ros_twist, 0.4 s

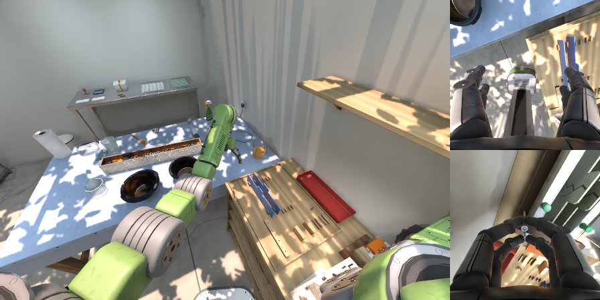R 245 -725 153, 0 0 -100, -74 67 1, 0, tips 19 -9 145, 18 7 145, -18 8 145, -18 -9 145. L 635 -38 286, 0 0 -100, 0 -100 0, 126, tips 18 74 147, 18 -74 147, -18 -74 147, -18 74 147. Base. Camera 117 -9 841, 73 -4 -69, -6 -100 0

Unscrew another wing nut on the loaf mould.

right_twist: {linear: {x: 0.000, y: 0.000, z: 0.000}, angular: {x: 0.00, y: 0.00, z: 0.00}}
right_gripper: {position: 0.021}
right_thumb: {thumb_x: 0.000, thumb_y: -0.026, thumb_z: 0.004}
right_index: {index_x: 0.000, index_y: 0.029, index_z: 0.004}
right_middle: {middle_x: 0.000, middle_y: 0.029, middle_z: 0.004}
right_ring: {ring_x: 0.000, ring_y: -0.028, ring_z: 0.004}
left_twist: {linear: {x: 0.000, y: 0.000, z: 0.000}, angular: {x: 0.00, y: 0.00, z: 0.00}}
left_gripper: {position: 0.126}
left_thumb: {thumb_x: 0.000, thumb_y: 0.000, thumb_z: 0.000}
left_index: {index_x: 0.000, index_y: 0.000, index_z: 0.000}
left_middle: {middle_x: 0.000, middle_y: 0.000, middle_z: 0.000}
left_ring: {ring_x: 0.000, ring_y: 0.000, ring_z: 0.000}
cmd_vel: {linear: {x: 0.000, y: 0.000}, angular: {z: 0.000}}
